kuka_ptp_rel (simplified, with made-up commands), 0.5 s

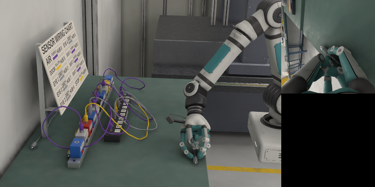R joints -19 8 134 72 49 88, 404 311 14, -2 75 -66, -57 -55 -61, 24, tips 0 23 110, 12 -6 146, -16 -18 81, -9 9 146, -24 -7 147. Torso joints 510. Base. Camera 475 1664 738, 9 -93 -35, -100 -10 2

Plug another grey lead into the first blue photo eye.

PTP_REL {A1 0.05, A2 -0.02, A3 0.03, A4 0.00, A5 0.04, A6 -0.04}
GRIP(19.5)
SET_index({index_x -7.5, index_y 1.8, index_z -4.6})
SET_ring({ring_x 6.8, ring_y -6.9, ring_z -6.4})
